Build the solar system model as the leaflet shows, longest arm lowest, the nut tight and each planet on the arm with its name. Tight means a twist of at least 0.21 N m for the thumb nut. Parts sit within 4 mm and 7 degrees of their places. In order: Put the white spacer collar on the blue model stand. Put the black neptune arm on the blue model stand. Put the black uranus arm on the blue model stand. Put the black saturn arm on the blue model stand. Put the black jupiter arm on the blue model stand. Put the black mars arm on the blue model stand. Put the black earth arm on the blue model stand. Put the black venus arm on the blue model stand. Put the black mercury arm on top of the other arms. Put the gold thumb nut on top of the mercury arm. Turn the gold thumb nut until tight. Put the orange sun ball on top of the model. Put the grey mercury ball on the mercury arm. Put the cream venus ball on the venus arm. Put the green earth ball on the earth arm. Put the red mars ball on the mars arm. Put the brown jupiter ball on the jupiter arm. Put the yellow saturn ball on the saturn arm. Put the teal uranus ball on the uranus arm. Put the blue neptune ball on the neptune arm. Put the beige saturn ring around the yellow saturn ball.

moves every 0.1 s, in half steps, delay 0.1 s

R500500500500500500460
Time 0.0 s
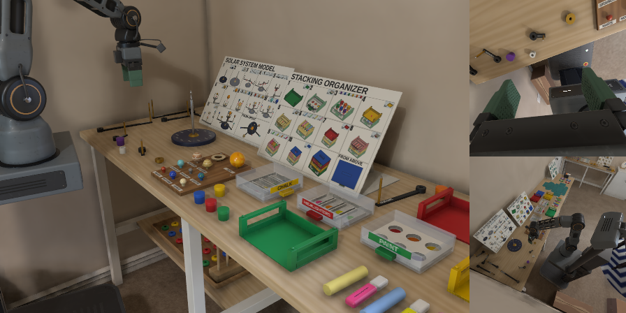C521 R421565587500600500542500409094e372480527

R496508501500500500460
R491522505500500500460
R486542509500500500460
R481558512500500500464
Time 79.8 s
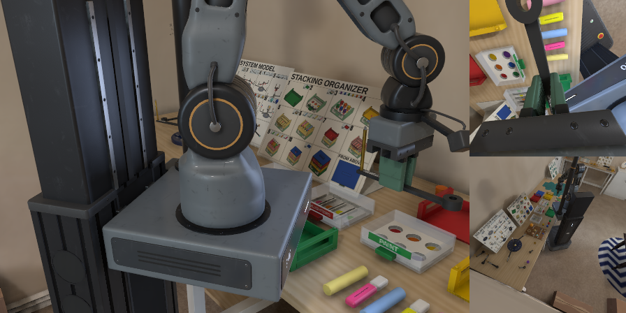C521 R566572402500600500420500440012e504463406

B482500489
B475500485
B468501481
B461501477
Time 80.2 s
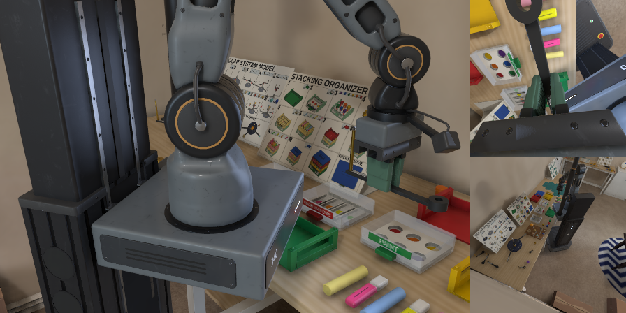C521 R556572402500600500417500444012e495463408

B454501474
B447501472
R497498499 B443502467
B439502463
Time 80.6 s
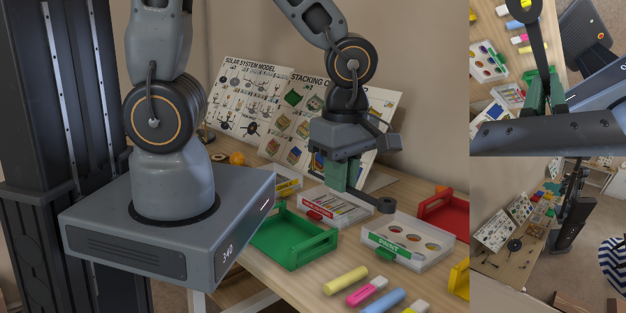C521 R539571403500600500414500450012e475463415

B435502462
B430502461
B428503458
B426503456
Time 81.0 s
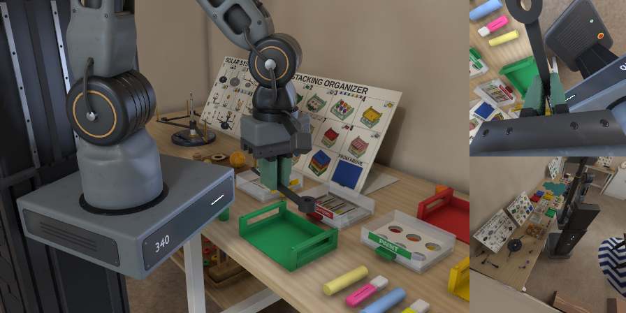C521 R512571407500600500409500460012e449463426

B425503456
B425503458
B424503456
R500500500 B425503457
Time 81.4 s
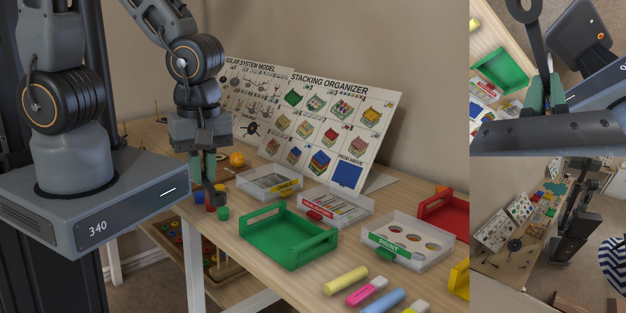C521 R482571415500600500404500472012e422463442

B428503458
B431503460
B435503463
B439502465
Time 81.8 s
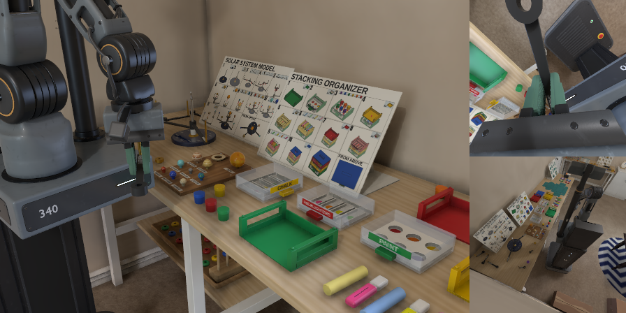C521 R455571426500600500401500484012e399463460

B444502468
B449502471
B455502474
B461501479
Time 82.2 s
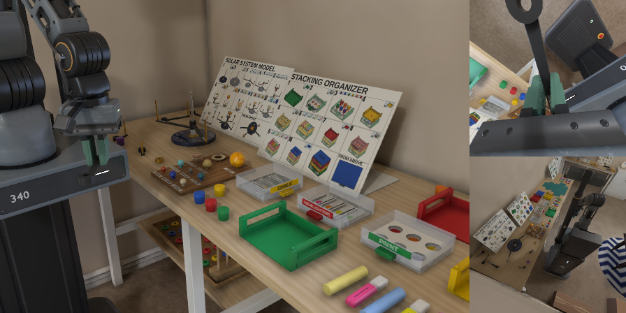C521 R433571438500600500400500494012e384463474

B467501483
R501500502 B475501487
B483501490
B491501495
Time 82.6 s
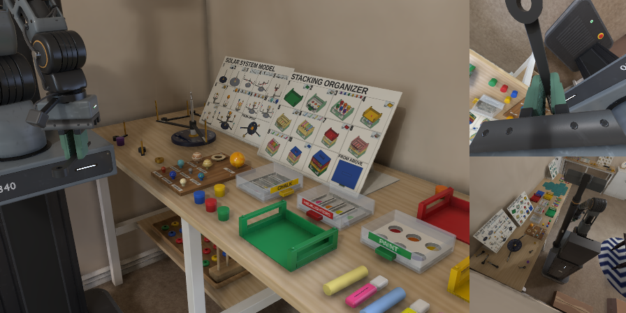C521 R424571444500600500400500498012e376463483

hold
hold
hold
hold
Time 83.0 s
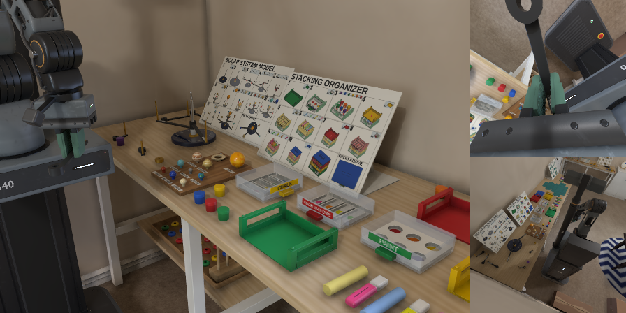C521 R424571445500600500400500498012e376463483

hold
B500500501
B500500504
B500500509
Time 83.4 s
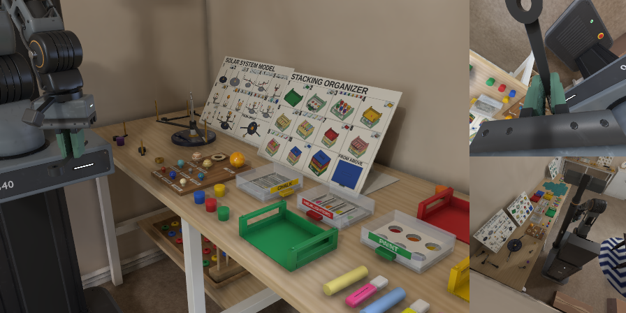C521 R424571445500600500400500498012e376463483

B500500513
B500500518
B500500522
B500500526
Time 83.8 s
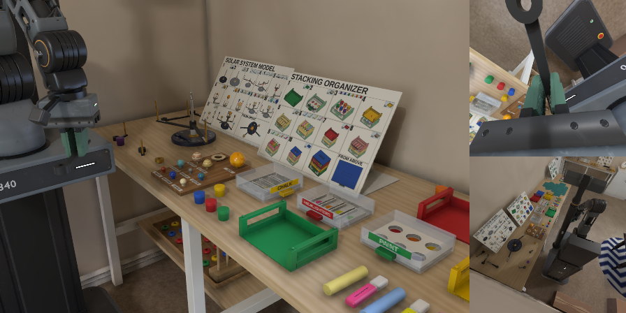C521 R426571448500600500400500493012e377463484

B500500529
B500500534
B500500538
R501500502 B500500542
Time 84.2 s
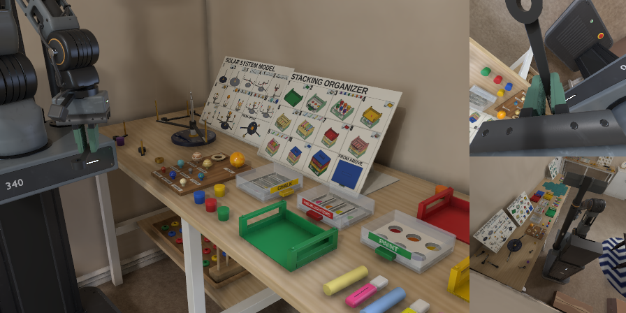C521 R430571453500600500401500485012e378463486

B500500546
B499500550
B499500554
B500500557
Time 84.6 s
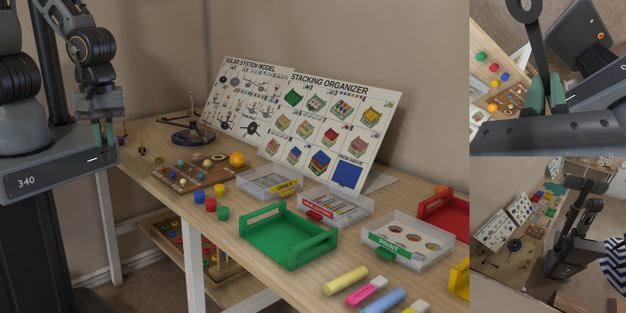C521 R437572465500600500405500470012e380463488

B500500560
B500500563
B500500566
B500500570
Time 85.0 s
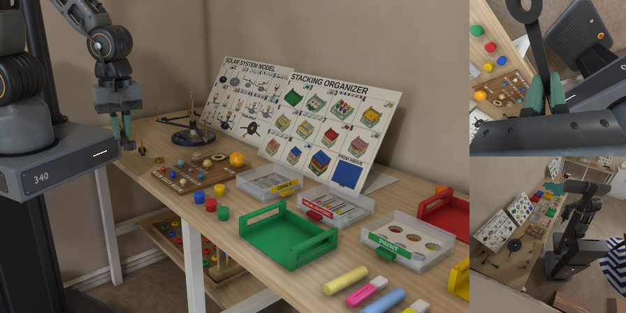C521 R442571479500600500412500453012e382463492

B499500573
B499500576
B500500578
B500500580
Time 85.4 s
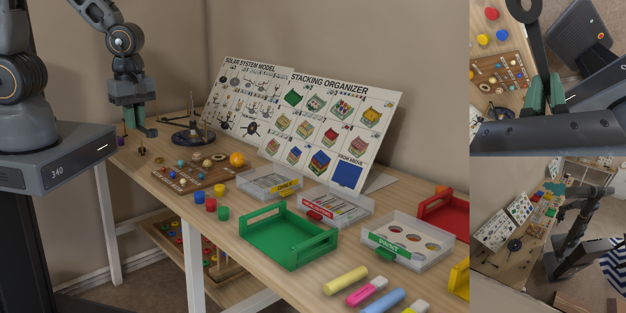C521 R445571496500600500424500436012e383463496

B500500583
B499500584
B499500587
B500500588
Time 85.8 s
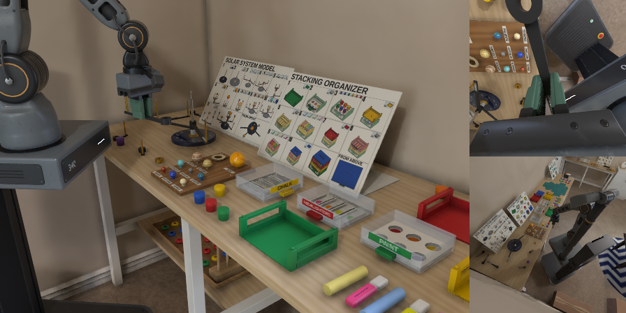C521 R443572517500600500441500419012e383463502

B500500589
R501500502 B500500590
B499500590
B499500592
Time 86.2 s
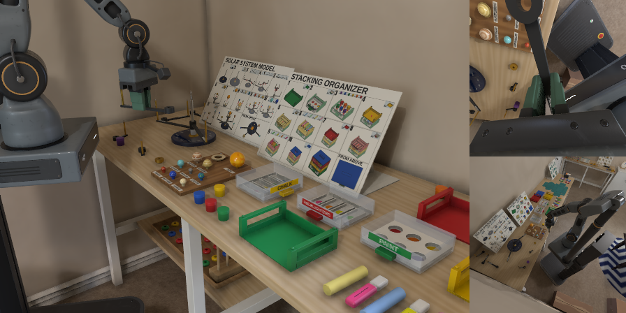C521 R436571537500600500464500407012e382463507

B500500593
B500500593
B500500592
B499501591
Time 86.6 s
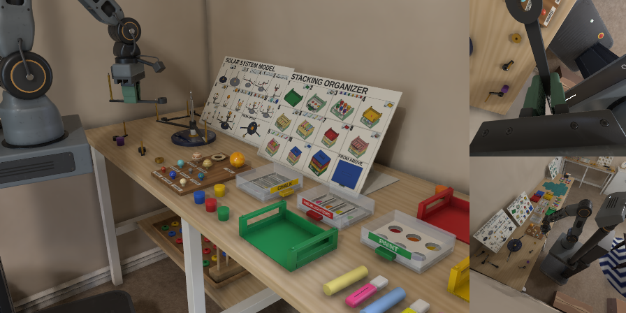C521 R424572556500600500490500401012e380463513

B500501591
B500501591
B500501592
B499501590
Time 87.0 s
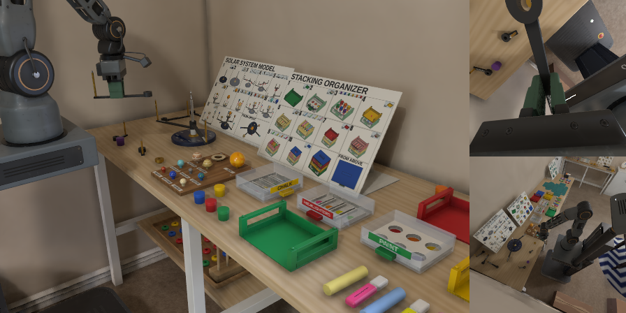C521 R410572569500600500513500401012e376463517

B499501587
B500501586
B500501585
B499501583
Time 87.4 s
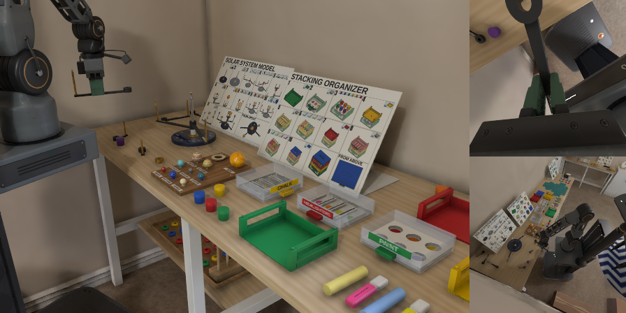C521 R389572579500600500540500408012e372463520

B499501581
B499501579
B500501576
R502500499 B500501573
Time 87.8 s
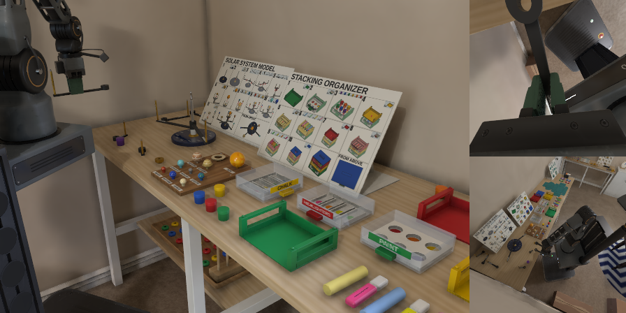C521 R372572583500600500558500418012e367463522

B499501571
B499501566
B499501565
B500501561
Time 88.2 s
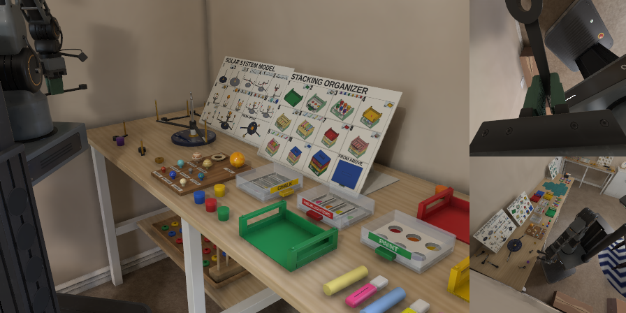C521 R354572583500600500574500433012e362463523

B499501557
B499501553
B499501550
B500501547
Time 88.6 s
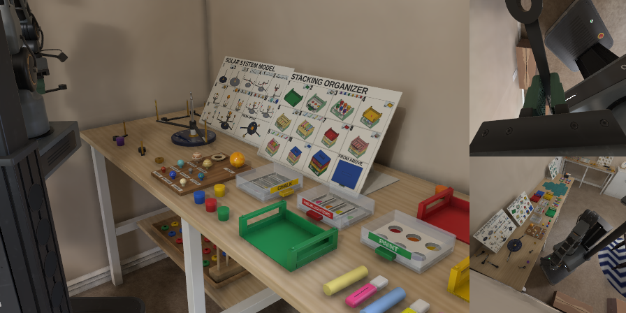C521 R342572581500600500583500444012e359463522

B500501543
B499501538
B499501534
B499501530
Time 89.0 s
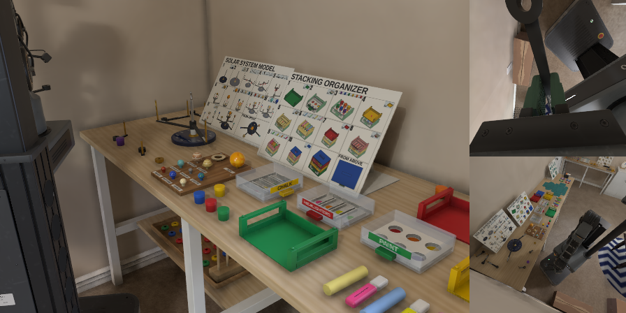C521 R332572578500600500590500456012e356463522

R501500502 B500501526
B499501521
B499501517
R502500499 B499501513
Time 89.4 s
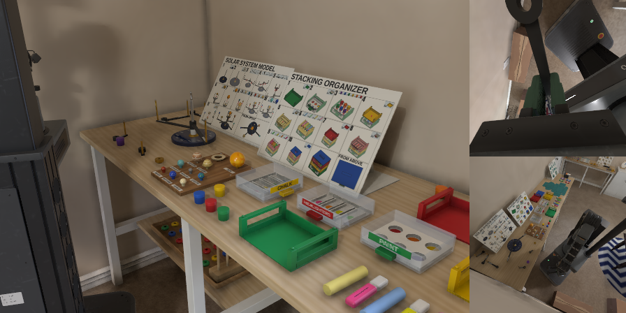C521 R327572577500600500592500461012e355463522

B500501509
hold
B501501497
B504501489
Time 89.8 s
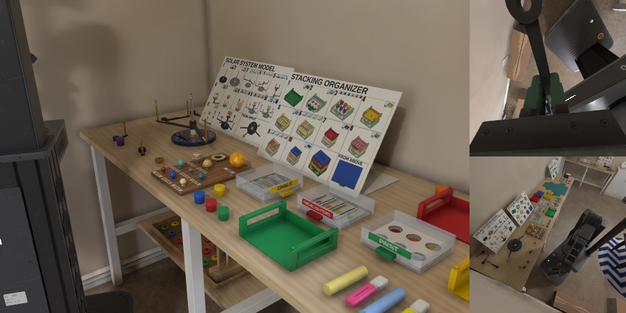C521 R326572576500600500593500463012e355463522

B508501479
R501500502 B512501468
B516501457
B520500447
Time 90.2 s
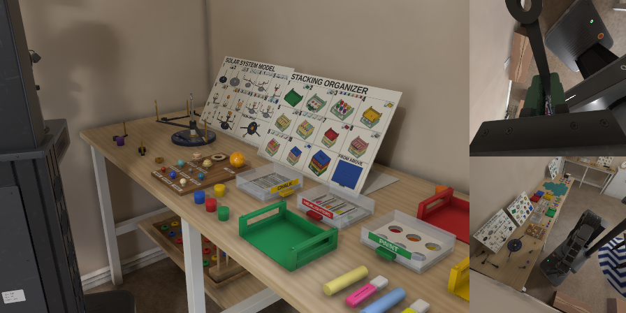C521 R329572581500600500591500459012e355463527

R501500502 B523500437
B526499429
B529498421
B532498413
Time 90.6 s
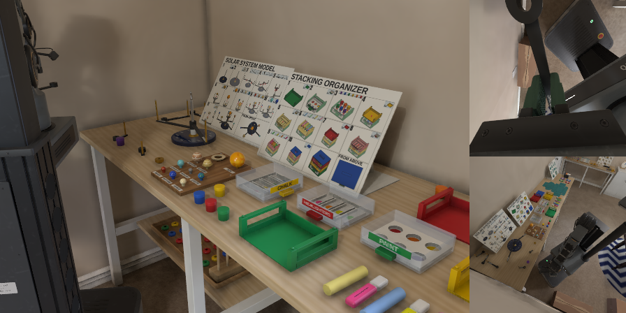C521 R341571597500600500583500444012e358463538

R503500501 B534497409
B536496406
B537496403
B539495403
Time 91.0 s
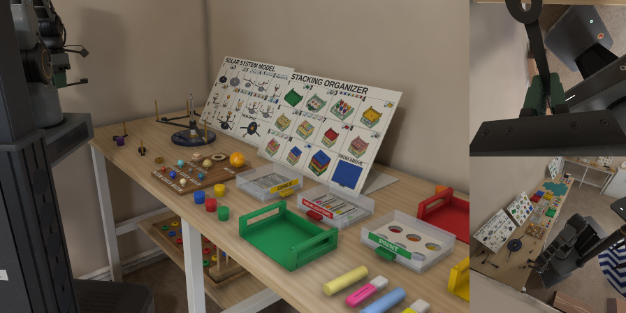C521 R359571611500600500569500428012e364463552

B539495404
B539495405
B539495408
B538495411
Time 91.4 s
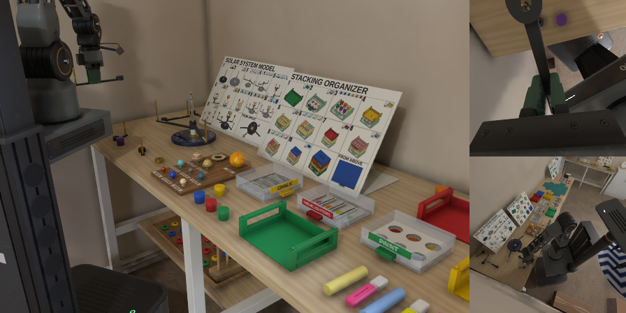C521 R386572624500600500548500413012e375463565

B537495415
B535495421
B533496427
B530496435
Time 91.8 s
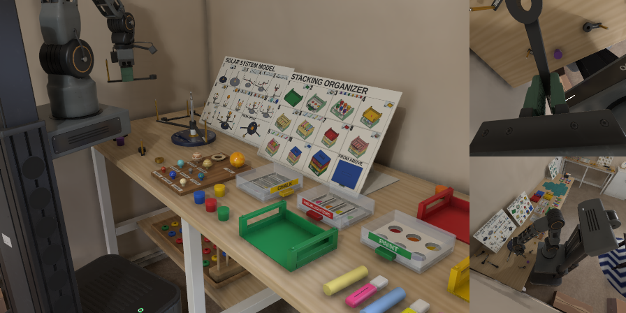C521 R416572629500600500523500403012e388463575

B527496443
B524497449
B521497458
R498500501 B517497465
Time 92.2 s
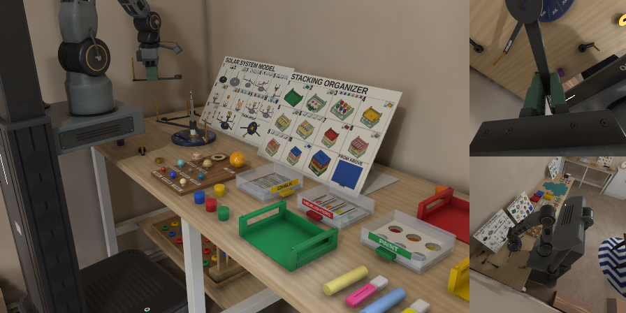C521 R433572629500600500509500400012e398463579

B513498472
B509498480
B505498488
R498498501
